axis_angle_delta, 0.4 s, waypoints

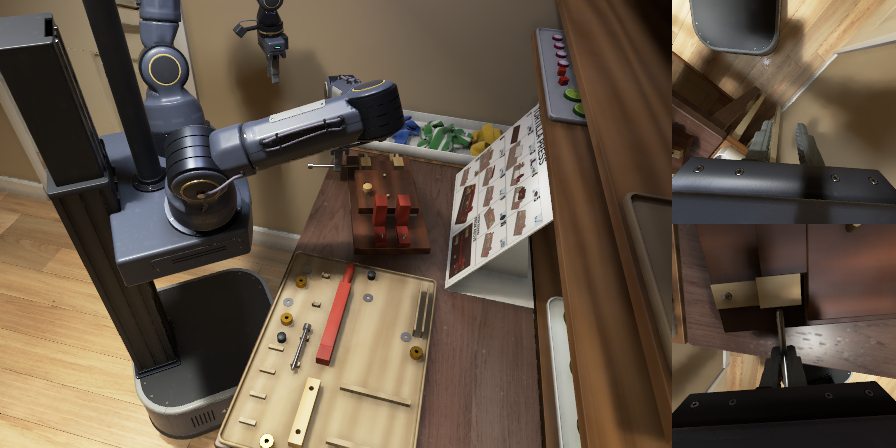R 437 -5 810, 0 0 -100, -36 -93 0, 7. L 361 299 936, 0 -1 -100, 0 100 -1, 30. Base. Camera 1 -945 1601, 30 65 -70, 92 -39 3

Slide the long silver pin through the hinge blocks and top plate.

right position: 0.4 -0.3 0.0; gripper: 0.0
left position: 0.0 0.0 0.0
base: 0.0 0.0 0.0
